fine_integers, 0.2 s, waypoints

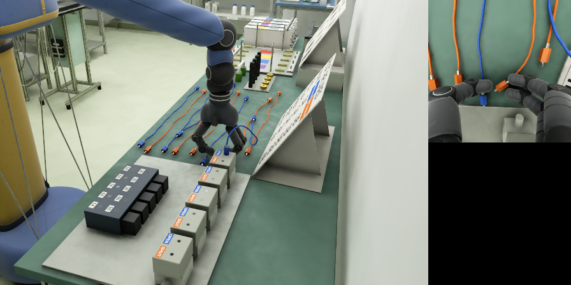R 942 -262 14, 1 -1 -100, 100 -4 1, 25, tips 0 -24 159, 15 24 161, -15 22 160. Camera 1176 -1233 622, -22 84 -49, 97 26 2
94222,-26197,1375,22582,21723,0,2486,0,-2446,15858,1517,2426,16067,-1517,2156,16018

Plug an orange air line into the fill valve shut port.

94167,-26160,5147,22601,21803,64,2464,0,-2436,15860,1517,2225,15983,-1517,2256,16018
